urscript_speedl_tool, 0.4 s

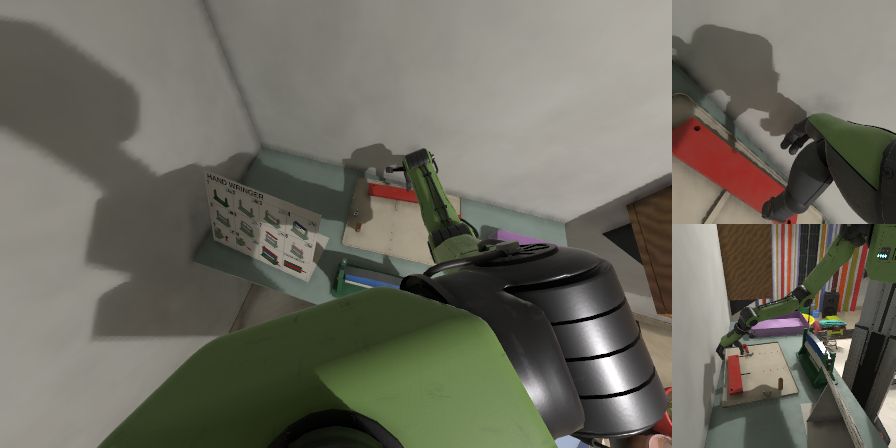R 288 713 542, 20 98 -9, 22 4 97, 74, tips 15 2 124, 23 91 126, 6 91 125, -10 40 66. Base. Camera 838, 0 90 44, 100 0 0

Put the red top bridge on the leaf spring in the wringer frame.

speedl(in_tool([0.010, 0.002, 0.051, 0.00, 0.00, 0.00]), a=5)
rq_move(60)
set_thumb([0.000, 0.000, 0.000])
set_index([0.000, 0.000, 0.000])
set_middle([0.000, 0.000, 0.000])
set_ring([0.000, 0.000, 0.000])
set_base([0.000, 0.000, 0.000])
